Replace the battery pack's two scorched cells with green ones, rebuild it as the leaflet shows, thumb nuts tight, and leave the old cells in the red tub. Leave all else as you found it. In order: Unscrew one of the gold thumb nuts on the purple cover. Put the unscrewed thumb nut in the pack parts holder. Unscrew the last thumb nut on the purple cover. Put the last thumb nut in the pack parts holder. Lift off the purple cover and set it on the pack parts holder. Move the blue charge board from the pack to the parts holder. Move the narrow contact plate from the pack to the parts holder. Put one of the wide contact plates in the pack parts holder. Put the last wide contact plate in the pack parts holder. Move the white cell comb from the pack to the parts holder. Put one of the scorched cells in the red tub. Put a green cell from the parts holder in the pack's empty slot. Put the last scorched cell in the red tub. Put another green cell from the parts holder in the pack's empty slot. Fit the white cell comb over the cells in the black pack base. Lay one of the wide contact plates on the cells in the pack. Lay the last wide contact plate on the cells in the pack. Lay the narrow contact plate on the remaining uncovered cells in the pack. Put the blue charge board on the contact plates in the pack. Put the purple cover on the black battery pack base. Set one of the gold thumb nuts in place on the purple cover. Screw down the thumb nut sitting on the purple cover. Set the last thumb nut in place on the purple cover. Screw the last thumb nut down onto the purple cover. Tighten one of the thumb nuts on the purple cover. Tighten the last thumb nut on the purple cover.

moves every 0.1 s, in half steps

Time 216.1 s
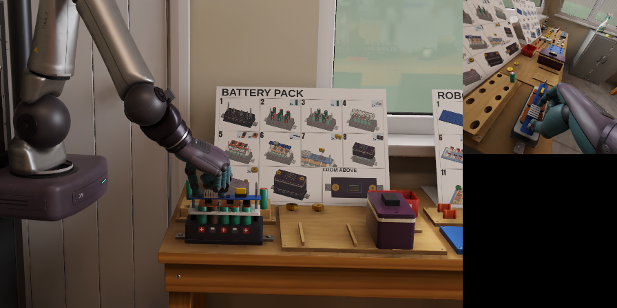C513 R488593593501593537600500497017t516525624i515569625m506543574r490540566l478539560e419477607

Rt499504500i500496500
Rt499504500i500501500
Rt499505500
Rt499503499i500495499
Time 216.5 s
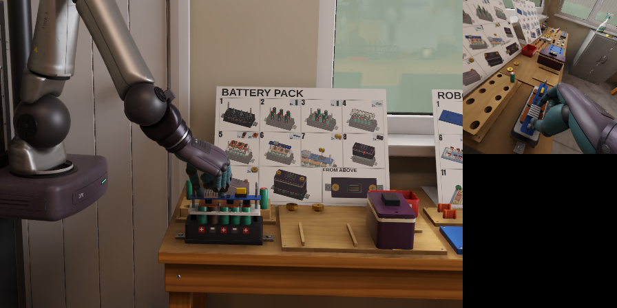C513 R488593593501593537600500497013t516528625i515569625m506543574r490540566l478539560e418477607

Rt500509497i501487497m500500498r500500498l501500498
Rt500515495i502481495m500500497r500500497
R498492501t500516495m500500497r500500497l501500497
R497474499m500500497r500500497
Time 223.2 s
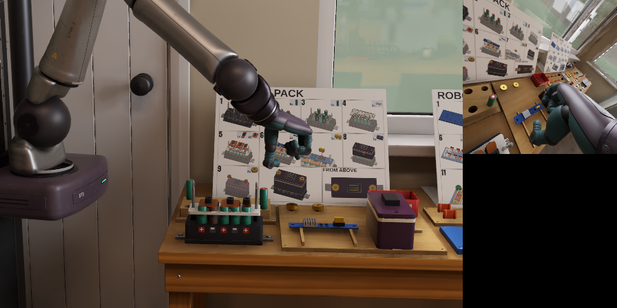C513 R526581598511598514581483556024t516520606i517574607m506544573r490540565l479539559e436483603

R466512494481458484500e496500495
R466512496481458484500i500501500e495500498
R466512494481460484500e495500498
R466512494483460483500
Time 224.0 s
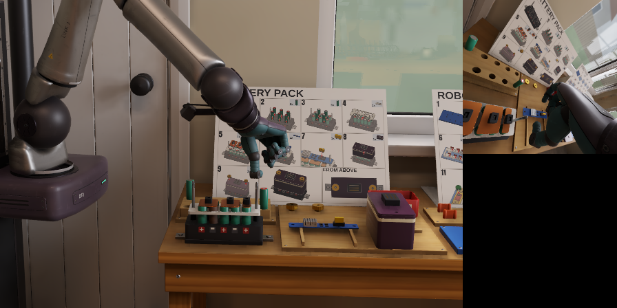C513 R515585596528596501540487591028t516517606i516576607m506544574r490540566l479539560e433483600

R464514494480458482500
R464514494480460482500
R466512496483460483500
R468512495484462485500
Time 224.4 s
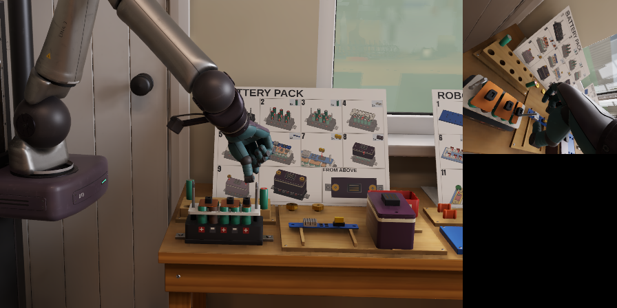C513 R510588595538593498516495599028t516517606i516576607m506544574r490540566l479539560e431482600

R477506496489474489500
R487504499494486496500
hold
hold
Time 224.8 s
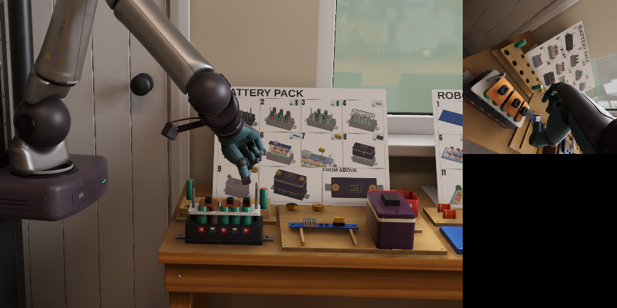C513 R507589595542591499504500600028t516517606i516576607m506544574r490540566l479539560e431482599

R499498498500500500500
R497500499499500498500t500505500i500495500
R497508499499500492500
R498520501499500485500t501504500i501495500
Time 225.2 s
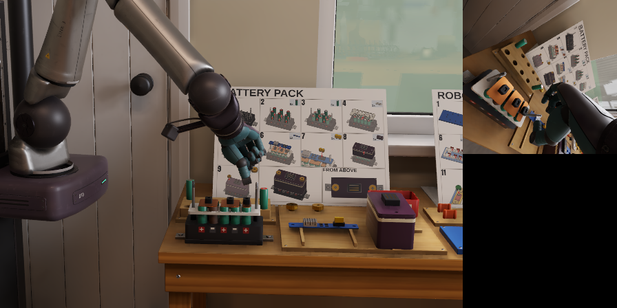C513 R507589595543590499504500600022t516521607i517572607m506544574r490540566l479539560e431482599

R497528499499502481500t501502500i501495500
R496532500499500481500e491506454
R492540501501500485500t500501500e476514413
R489542500500500489500t501503500e460524376
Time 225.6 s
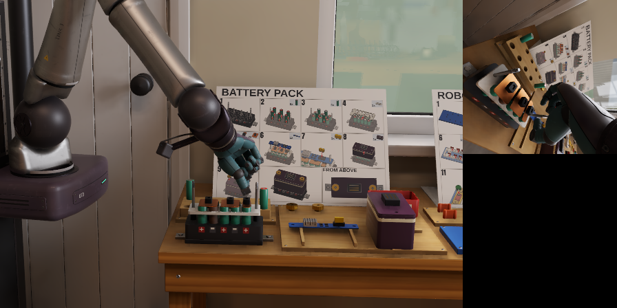C513 R507595595552585498504500600018t517523607i518568607m506544574r490540566l479539560e430483592

R494526500501500487500t500500499i500499500e441534360
R499508498500500483500t500503499i500495499m500500498r500500498l500500498e432540365
R502504499499500481500t500501500i500499500m500500501r500500499l501500500e437544385
R502506499499500481500t500505499i500496499m500500499r500500498l501500499e451548403
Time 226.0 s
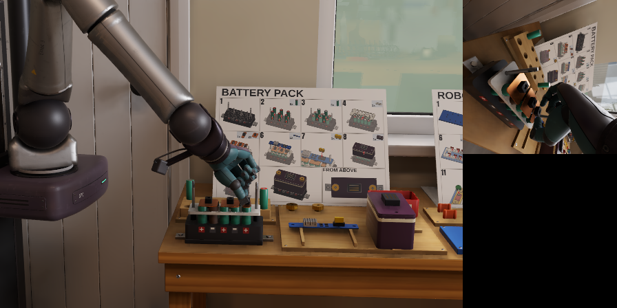C513 R507598594559581498504500600013t517526606i518565607m506544573r490540565l479539559e420489570

R502508499499500485500t500500501i500503501m500500501r500500501l500500501e463544424
hold
Rt500499501
hold
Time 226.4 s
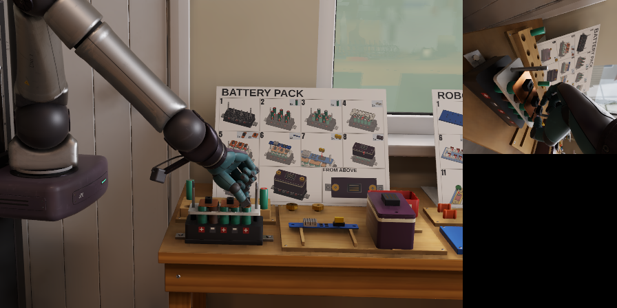C513 R508599594564577497504500600014t517526607i518568608m506544574r490540566l478539560e415495560

hold
Rt500505500i500495500
hold
Ri500495500
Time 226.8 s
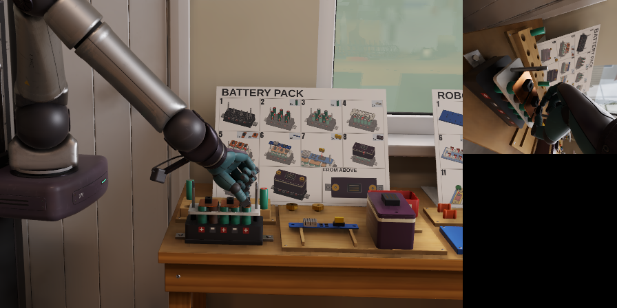C513 R508599594564577497504500600008t517531607i518564608m506544574r490540566l478539560e415495560

Ri501495500
Rt500501500i500497500
Rt500502499i500500499
Rt501501498i501496498
Rt501504497i501493496m500500497r500500497l501500498
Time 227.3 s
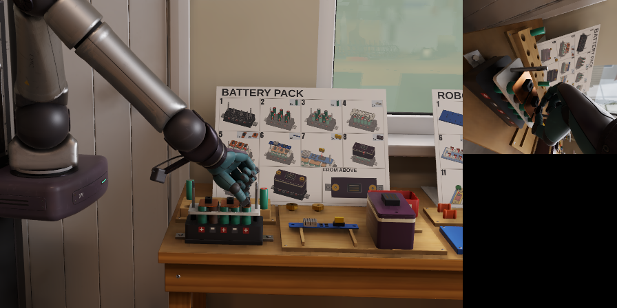C513 R508599594564577497504500600006t518532606i518562608m506544574r490540566l478539560e415495560

R498496501t501507496i502490495
R498478501m500500497r500500497l501500497e487492505
R497456499t501508497i502489495m500500497r500500497e473484514
R497430499m500500497r500500497l500500498e459474526
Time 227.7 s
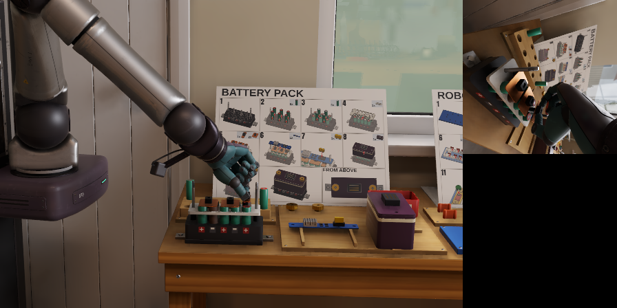C513 R508595594564577497504500600005t518532606i518561608m506544569r490540562l479539556e413494561

R503414501t500508497m500500497r500500497l500500498e454470532
R525424514i502490495m500500497r500500497l500500498e480482520
R553448527
R581486540m500500497r500501498l500501498
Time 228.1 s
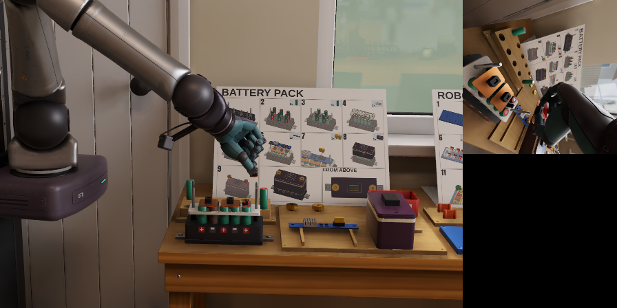C513 R513583597564577497504500600005t518532606i519561608m506544566r490540559l479540554e409490565

R598512549
R605530552
R608534553m500501498r499501499l500501498
R608536553
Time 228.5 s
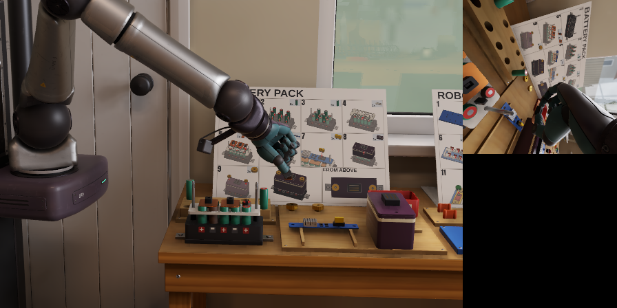C513 R531588605563577498504500600005t518532606i519561608m506544563r490541557l478541552e427496563

R606538554
R606540554r500501499
R605546552e605556529
R600556550e602562532
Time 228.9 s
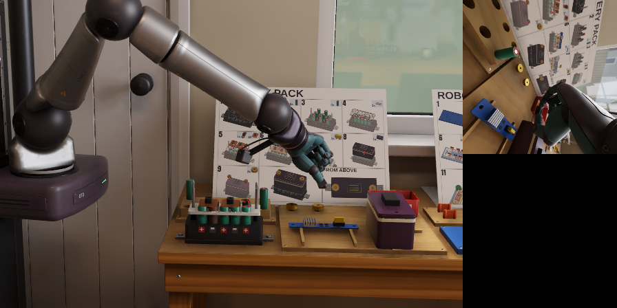C513 R550596615563577498504500600006t518532606i519561608m506545562r490542556l478541551e446505566

R592566544e597570530
R574578536e584574519
R555584526e568576511
R530578517e547566499
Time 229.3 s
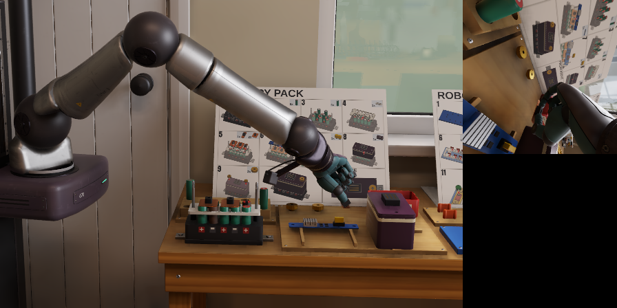C513 R563609621563577498504500600006t518532606i519561608m506545562r490542556l478541551e461517571

R513562506e529554493
R503536501e514532491
Re506516493
R497504499
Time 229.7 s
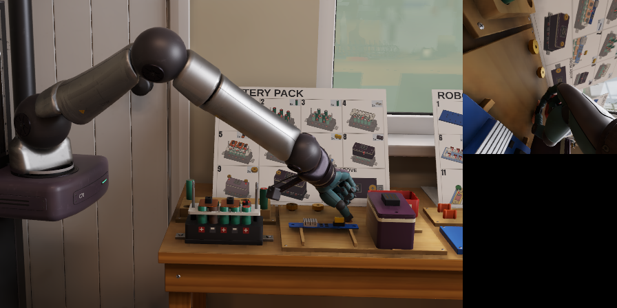C513 R564615622564577497504500600006t518532606i519561608m506545562r490542556l478541551e464524570

hold
hold
Rt500506497i501492496r500501500
R497500499t500502499i500497499
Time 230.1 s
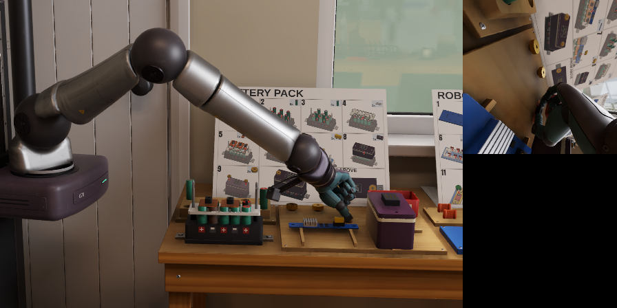C513 R564616621564577497504500600006t518532606i518561608m506545562r490543556l478541551e464524569

Rt500499500i500501500r500499500
R498494501t500497501i500503500r500499500
R498472501t500494501i500505500
R493446498t498486500i498516499m500499505r500498502l501498502
